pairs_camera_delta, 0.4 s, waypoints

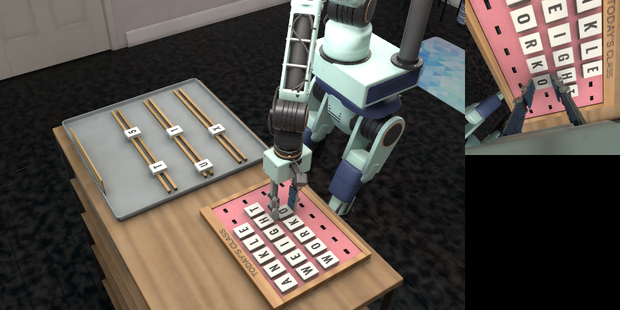R 126 128 1237, 1 75 66, -86 35 -38, 41. Base. Camera 957, -1 -75 -66

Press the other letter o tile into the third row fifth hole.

position x=+1 y=+0 z=+1 rotation rx=+0.1 ry=+0.0 rz=+0.1 grip=+15 | base forward=+0 left=+0 turn_left=+0.0
